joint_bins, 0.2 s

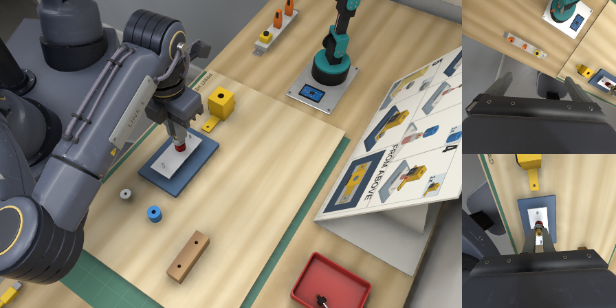R joints 34 69 92 110 -75 104 -171, 405 -118 861, 0 0 -100, 91 -42 0, 13. L joints -8 25 -2 68 -19 89 7, 512 252 1021, 0 0 -100, 0 -100 0, 110. Torso joints 405. Base. Camera 604 -531 1459, -12 53 -84, 98 19 -2

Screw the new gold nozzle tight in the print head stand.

128 112 115 128 138 112 201 0 128 128 128 128 128 128 128 255 128 128 128 128
